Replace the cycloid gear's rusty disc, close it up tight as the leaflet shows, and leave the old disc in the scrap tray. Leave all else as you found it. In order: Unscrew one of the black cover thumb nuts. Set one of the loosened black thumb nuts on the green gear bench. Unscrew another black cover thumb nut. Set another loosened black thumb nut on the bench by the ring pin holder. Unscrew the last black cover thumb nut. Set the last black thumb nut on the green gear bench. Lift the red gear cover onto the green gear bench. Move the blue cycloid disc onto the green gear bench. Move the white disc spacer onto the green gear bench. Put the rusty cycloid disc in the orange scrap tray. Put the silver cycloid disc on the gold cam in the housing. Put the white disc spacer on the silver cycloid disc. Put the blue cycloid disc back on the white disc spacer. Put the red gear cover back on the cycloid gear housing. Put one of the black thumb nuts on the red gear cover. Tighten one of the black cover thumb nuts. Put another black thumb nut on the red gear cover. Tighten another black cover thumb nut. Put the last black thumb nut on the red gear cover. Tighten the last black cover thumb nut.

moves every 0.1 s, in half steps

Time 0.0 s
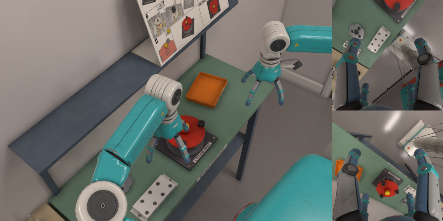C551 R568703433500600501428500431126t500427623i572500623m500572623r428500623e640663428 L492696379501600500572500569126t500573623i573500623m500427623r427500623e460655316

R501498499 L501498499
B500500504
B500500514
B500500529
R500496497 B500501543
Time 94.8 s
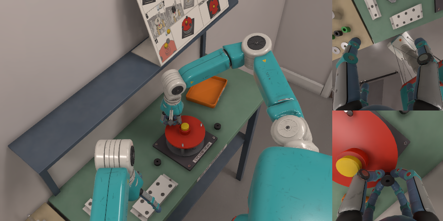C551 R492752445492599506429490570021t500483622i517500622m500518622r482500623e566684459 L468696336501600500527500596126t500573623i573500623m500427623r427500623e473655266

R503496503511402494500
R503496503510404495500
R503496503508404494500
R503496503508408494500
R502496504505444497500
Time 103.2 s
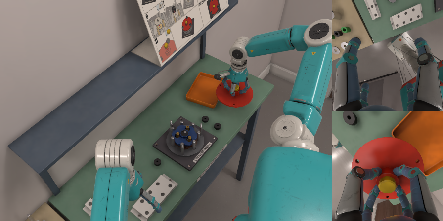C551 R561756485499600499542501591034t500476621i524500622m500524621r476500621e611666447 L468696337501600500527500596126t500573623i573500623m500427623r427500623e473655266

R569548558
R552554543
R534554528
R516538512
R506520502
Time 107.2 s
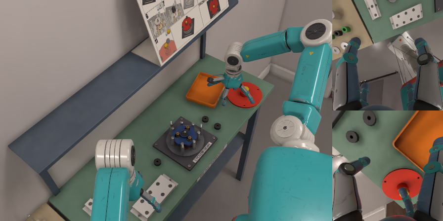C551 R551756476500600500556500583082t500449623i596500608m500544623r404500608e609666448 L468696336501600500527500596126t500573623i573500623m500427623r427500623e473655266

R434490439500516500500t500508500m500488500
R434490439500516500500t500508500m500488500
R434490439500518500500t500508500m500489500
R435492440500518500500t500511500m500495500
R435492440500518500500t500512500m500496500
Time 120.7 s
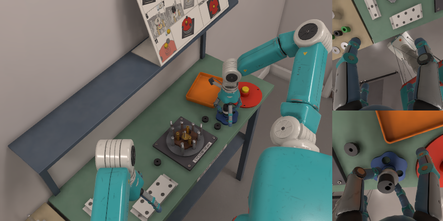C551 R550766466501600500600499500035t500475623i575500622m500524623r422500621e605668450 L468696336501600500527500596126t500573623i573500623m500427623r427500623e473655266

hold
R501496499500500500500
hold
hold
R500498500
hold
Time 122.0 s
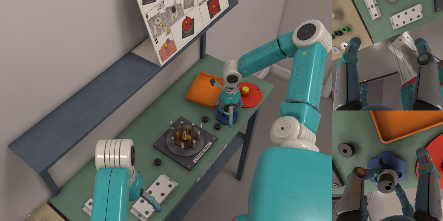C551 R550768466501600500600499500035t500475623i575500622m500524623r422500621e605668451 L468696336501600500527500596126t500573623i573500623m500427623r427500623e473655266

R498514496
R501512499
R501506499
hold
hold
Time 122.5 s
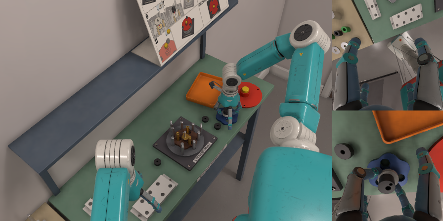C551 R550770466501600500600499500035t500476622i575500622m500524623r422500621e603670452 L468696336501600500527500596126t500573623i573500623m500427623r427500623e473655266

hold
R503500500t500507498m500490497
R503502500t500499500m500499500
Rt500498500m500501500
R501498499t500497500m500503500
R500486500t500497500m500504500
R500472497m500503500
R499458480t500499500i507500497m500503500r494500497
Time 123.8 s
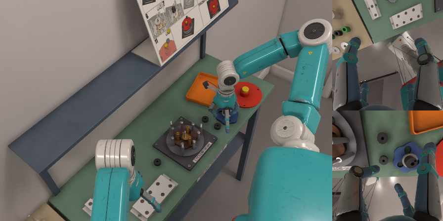C551 R541753450500600500600500509046t500470623i587500616m500530623r412500615e606667450 L468696336501600500527500596126t500573623i573500623m500427623r427500623e473655266

R416466447500470500500i510500492
R414476456500464500500
R414486464499462501500i503500497r496500497
R417496470499462501500i501500499
R423510475499464501500r497500497
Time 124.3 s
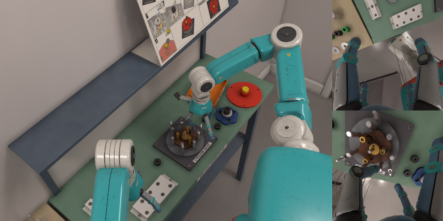C551 R517748438500600500591500541047t500470623i595500609m500530623r408500612e585676458 L468696336501600500527500596126t500573623i573500623m500427623r427500623e473655266

R431518479499466501500i501500499r497500497
R452524487500474500500r497500497e444522504
R474526493500482500500r497500497
R491514495
R501504499
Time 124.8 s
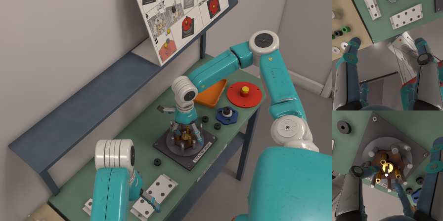C551 R506754435500600499581500559047t500470623i596500608m500530623r408500613e572682459 L468696336501600500527500596126t500573623i573500623m500427623r427500623e473655266

R503498500501500501500
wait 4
R503496500
hold
hold
hold
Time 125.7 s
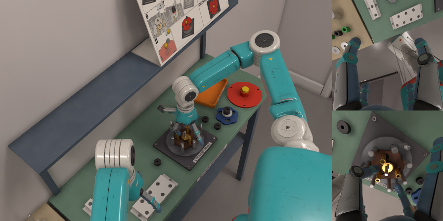C551 R506754435500600500581500559047t500470623i596500608m500530623r409500613e572682459 L468696336501600500527500596126t500573623i573500623m500427623r427500623e473655266

R499504499t500502500m500497499r495500496
R499514499t500506498i497500502m500490497r497500497
R499524499t500502500i500500501m500496499r496500496
R500528500t500506498i497500502m500490497r499500499
R503530500500498500500t500498501i502500499m500504501r497500498
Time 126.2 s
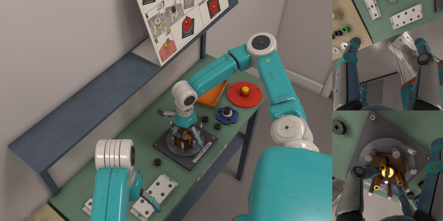C551 R505759435500600500581500559036t500474622i595500610m500524621r406500610e571685459 L468696336501600500527500596126t500573623i573500623m500427623r427500623e473655266

R503530497m500505502
R501526499
R503520500m500503501
R501510499
hold
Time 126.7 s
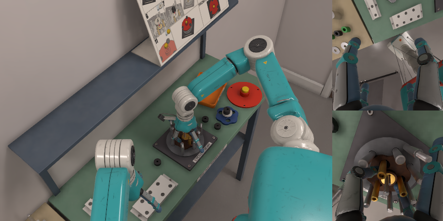C551 R506766435500600500580500560043t500472623i596500609m500528623r405500610e569687460 L468696336501600500527500596126t500573623i573500623m500427623r427500623e473655266

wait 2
Rt500504500m500496500
hold
Rt500504500
R501500501t500504500m500496500
Rt500504500m500501500
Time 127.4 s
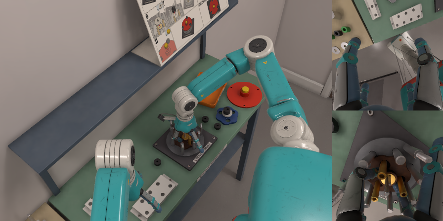C551 R505766435500600500580500560034t500477623i596500609m500524623r405500610e569688460 L468696336501600500527500596126t500573623i573500623m500427623r427500623e473655266

Rt500504500
Rt500499500m500499500
Rt500509496i499500501m500484494r501500500
Rt500519490i497500503m500471485r503500502
Rt500526484i494500505m500464476r505500504
R501494499i493500505m500466477r505500504
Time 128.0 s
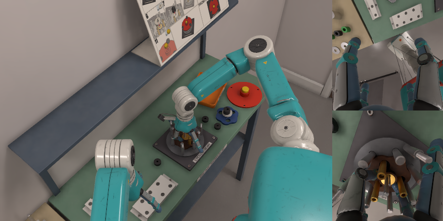C551 R505766435500600500580500560028t500480622i592500612m500521622r411500615e569688460 L468696336501600500527500596126t500573623i573500623m500427623r427500623e473655266

R503488500i494500504m500466477r504500503
R500476500i495500504
R500462500i494500504r502500501
R501454499
R501454499
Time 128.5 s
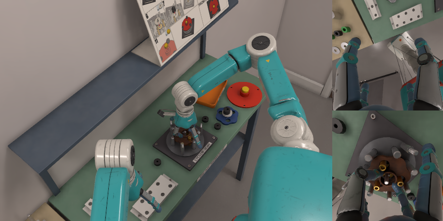C551 R506759435500600500580500560028t500480622i583500618m500522622r418500619e571685460 L468696337501600500527500596126t500573623i573500623m500427623r427500623e473655266

R501454499i496500502
R500454500i496500502r497500498
R505452507500502500500
R511448521500506500500i496500502
R522458541500510500500
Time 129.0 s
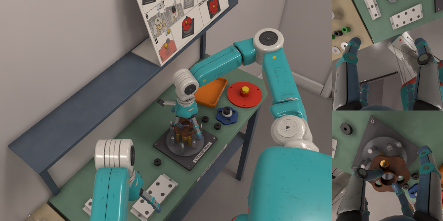C551 R506748437500600500581500558028t500480622i579500620m500522622r418500620e575680459 L468696337501600500527500596126t500573623i573500623m500427623r427500623e473655266

R535478566500512500500
R545496582500514500500i497500501
R550510589500518500500
R548520588500518500500
R548526588500518500500
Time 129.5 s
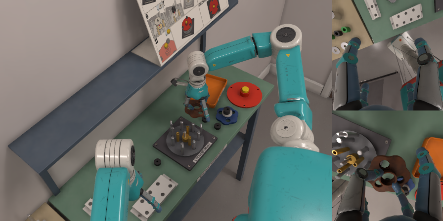C551 R519750461500600499590500544028t500480622i575500622m500522622r418500619e588676458 L468696337501600500527500596126t500573623i573500623m500427623r427500623e473655266

R545528588500520500500
R544530589500520500500
R541528590500518500500
R537524591503518500500
R531522592503518500500
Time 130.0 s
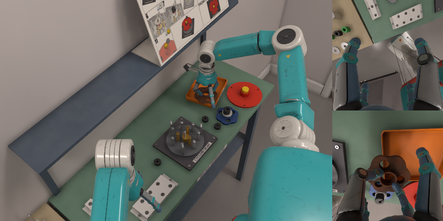C551 R530759487500600499596500527028t500480622i575500622m500522622r418500619e591677457 L468696337501600500527500596126t500573623i573500623m500427623r427500623e473655266

R524518591500516500500
R518516577500512500500
R510514552e473514506
R505508528503504500500e480508504
hold
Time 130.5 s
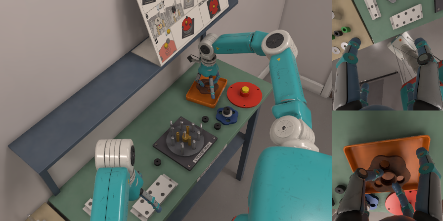C551 R533764502500600499598500519028t500480622i575500622m500522622r418500619e585683459 L468696337501600500527500596126t500573623i573500623m500427623r427500623e473655266

hold
R503494500
hold
R501498501
R500506503500498500500
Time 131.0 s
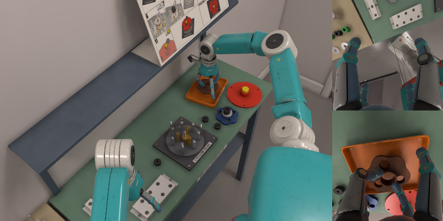C551 R533764503500600500598500519028t500480622i575500622m500522622r417500619e585683459 L468696337501600500527500596126t500573623i573500623m500427623r427500623e473655266

R499514501
R499518501
R500518500
R501516499
R501510499
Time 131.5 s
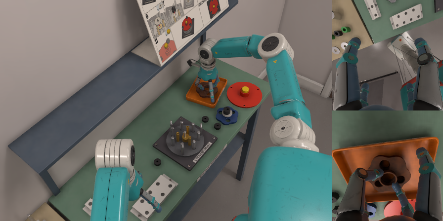C551 R532770503500600500598500520028t500480622i575500622m500522622r417500619e582686460 L468696337501600500527500596126t500573623i573500623m500427623r427500623e473655266

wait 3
R503500500t500513494m500480491r499500499
Rt500500501m500499500r499500500
Rt500498500m500501500
R501498499t500498500m500503500r499500499
R501490499t500497499m500503499
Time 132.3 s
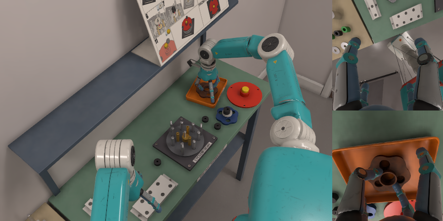C551 R532770503500600500598500520033t500477622i575500622m500524622r417500619e582686460 L468696336501600500527500596126t500573623i573500623m500427623r427500623e473655266

R501480496t500495500i506500497m500505500r496500497
R496470480499504501500t500494500i513500493r491500494
R490468460499510501500t500496501i514500492m500504501r489500492
R485466436500518500500t500497501i513500491r491500493
R476464415500522500500i509500493
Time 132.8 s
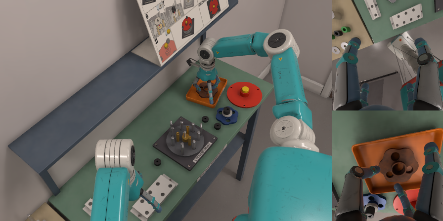C551 R530764494500600499599501512044t500471623i588500615m500529623r408500612e587681459 L468696337501600500527500596126t500573623i573500623m500427623r427500623e473655266

R469464406500522500500i507500495r497500497
R464468404500522500500i504500497r497500497
R461472405500522500500i503500498
R459474405499520499500r494500495
R456476405499518499500
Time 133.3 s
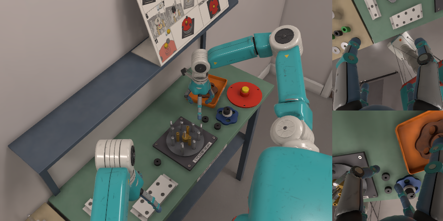C551 R521756471499600500600501494045t500470623i596500609m500529623r408500612e588677458 L468696336501600500527500596126t500573623i573500623m500427623r427500623e473655266

R452478407500514500500r497500497
R447482408500510500500r498500498
R446486410499508499500e441508504
R442488412r497500497e432510501
R438490413
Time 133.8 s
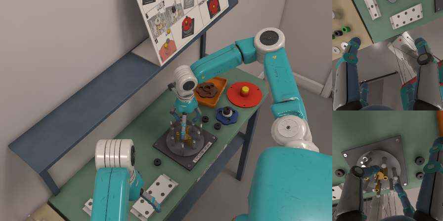C551 R505751443500600500599500483045t500470623i596500608m500529623r406500610e574680459 L468696336501600500527500596126t500573623i573500623m500427623r427500623e473655266

R435494416499498501500
R431496418499492501500
R428500421500488500500
R427506422500486500500
R425508428500482503500
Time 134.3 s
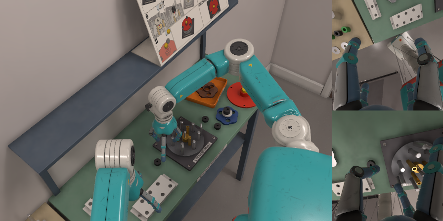C551 R485752420500600500600500491045t500470623i596500608m500529623r406500610e549687454 L468696336501600500527500596126t500573623i573500623m500427623r427500623e473655266

R422510431501478501500
R419514434500476500500
R417520437499474501500
R414524443499472501500
R413526447500472503500
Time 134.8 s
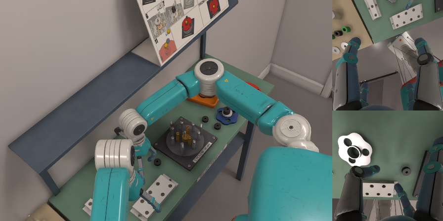C551 R462757403500600499599500515045t500470623i596500608m500529623r406500610e525695439 L468696336501600500527500596126t500573623i573500623m500427623r427500623e473655266

R416530453500472503500
R422532461501472501500
R442530472501478501500
R465524485499486501500
R486512495
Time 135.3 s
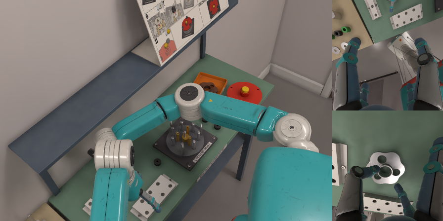C551 R444766393500600500593500536045t500470623i596500608m500529623r406500610e510701421 L468696336501600500527500596126t500573623i573500623m500427623r427500623e473655266

hold
R501496499501500501500
hold
R501498499
R503506497
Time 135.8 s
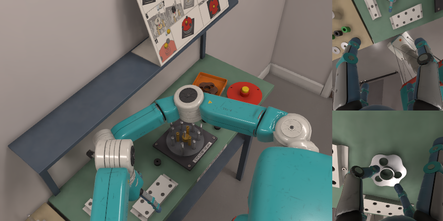C551 R443766393500600500593500537045t500470623i596500608m500529623r406500610e510702420 L468696336501600500527500596126t500573623i573500623m500427623r427500623e473655266

R502514494500498500500
R501520496
R501518499
R503510500
hold
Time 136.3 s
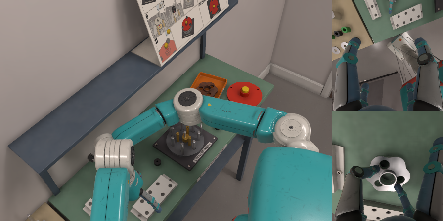C551 R443771392500600500593500538045t500470623i596500608m500529623r406500610e510704419 L468696336501600500527500596126t500573623i573500623m500427623r427500623e473655266

hold
Rt500505500m500496500r498500498
hold
R501500499t500505500m500496500
Rt500505500m500496500
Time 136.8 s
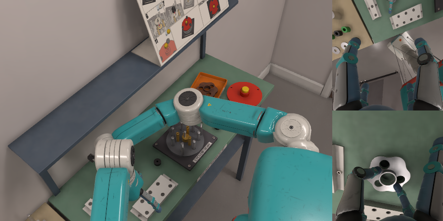C551 R443771392500600500593501538038t500475623i596500608m500526623r406500611e510704419 L468696336501600500527500596126t500573623i573500623m500427623r427500623e473655266

Rt500505500m500496500
Rt500505500m500501500
Rt500503500m500501500
Rt500506497i499500501m500490496r498500498
R504498501t500507497i498500502m500488496r500500499
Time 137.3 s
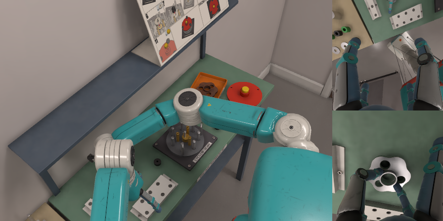C551 R443771392499600500593501538034t500479623i596500608m500527623r406500611e510704419 L468696336501600500527500596126t500573623i573500623m500427623r427500623e473655266

R504496501t500507496i497500503m500486495r501500500
R509482505t500508497i497500503m500488496
R520462510500498500500t500510496m500488496r499500500
R541446520501496501500t500511495i498500502m500487495
R566444534500494500500t500506498i498500501m500492497r499500499
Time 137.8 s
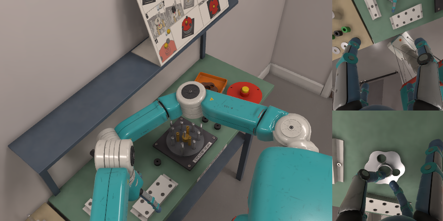C551 R448765395499600500592500539011t500488619i592500612m500513619r409500613e513700426 L468696336501600500527500596126t500573623i573500623m500427623r427500623e473655266

R582444546500492500500t500504499i499500501m500494498
R571458541500492500500t500496505i505500496m500505506r495500495
R535480520t500496505m500506506e529478528
Rt500498504m500504505r495500496e504490504
Rt500504501m500498501
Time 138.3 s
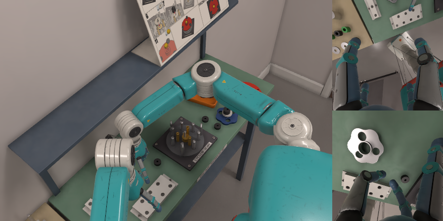C551 R461756402499600500590501543014t500487623i595500610m500514623r405500609e524693439 L468696336501600500527500596126t500573623i573500623m500427623r427500623e472655266

Rt500506500m500495500
Rt500506500m500495500
Rt500506500m500495500
Rt500505500m500495500
Rt500501500m500498500
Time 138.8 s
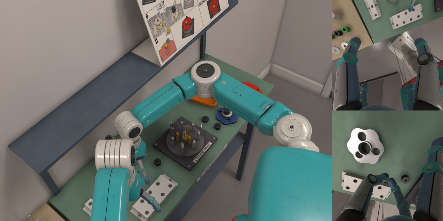C551 R461757402499600500590500543000t500495624i595500610m500508623r404500608e524693439 L468696336501600500527500596126t500573623i573500623m500427623r427500623e473655266

R497498495t500487500m500509500
R492500485t500478499m500518499
R477510475500504500500t500477500m500521500
R460524467
R447530466500504500500t500493500
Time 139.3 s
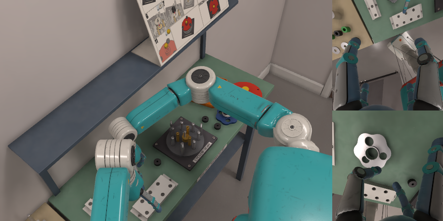C551 R455760398500600500591500542040t500472624i595500610m500526623r404500608e518696433 L468696336501600500527500596126t500573623i573500623m500427623r427500623e473655266

R440528471500506500500
R451524480
R471518490500502500500
R488510495
hold
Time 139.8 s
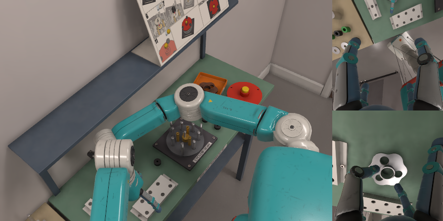C551 R444766393501600500592500539046t500470623i595500610m500530623r404500608e510701421 L468696336501600500527500596126t500573623i573500623m500427623r427500623e473655266

R501498501
hold
hold
hold
R501508499500502500500
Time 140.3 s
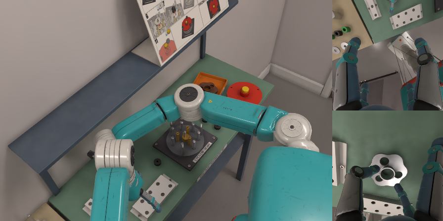C551 R444766393500600500592500539046t500470623i595500610m500530623r404500608e510701421 L468696336501600500527500596126t500573623i573500623m500427623r427500623e473655266

R501518499
R501520499
R500516497500500503500
R501508499
hold
